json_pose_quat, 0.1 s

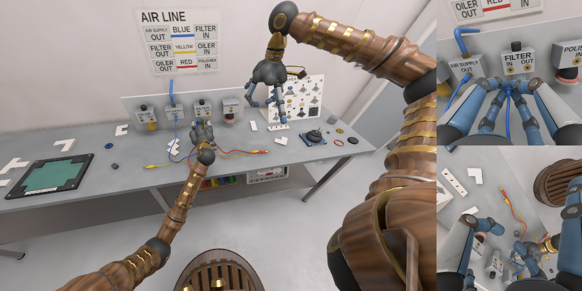R 643 -298 330, 0 0 -100, -19 98 0, 34, tips 0 -27 163, 143 0 160, 0 26 162, -146 0 158. L 799 -20 139, 99 3 -12, 10 -80 59, 11, tips 0 14 178, 16 0 178, 1 -17 178, -15 0 179. Base. Camera 116 -16 670, 68 -11 -73, -17 -99 0
{"right": {"position": [0.643, -0.298, 0.330], "rotation": [0.002, -0.095, 0.995, 0.002], "gripper": 0.034, "thumb": [0.000, -0.027, 0.163], "index": [0.143, 0.000, 0.160], "middle": [0.000, 0.026, 0.162], "ring": [-0.146, 0.000, 0.158]}, "left": {"position": [0.799, -0.020, 0.139], "rotation": [0.198, 0.707, 0.248, 0.632], "gripper": 0.011, "thumb": [0.000, 0.014, 0.178], "index": [0.016, 0.000, 0.178], "middle": [0.001, -0.017, 0.178], "ring": [-0.015, 0.000, 0.179]}, "base": [0.000, 0.000, 0.000]}

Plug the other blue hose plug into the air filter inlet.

{"right": {"position": [0.643, -0.297, 0.330], "gripper": 0.033, "index": [0.146, 0.000, 0.157]}, "left": {"position": [0.811, -0.022, 0.140], "rotation": [0.193, 0.709, 0.251, 0.630], "gripper": 0.000, "thumb": [0.000, -0.005, 0.166], "index": [-0.011, 0.000, 0.160], "middle": [0.000, 0.012, 0.160], "ring": [0.015, 0.000, 0.159]}}
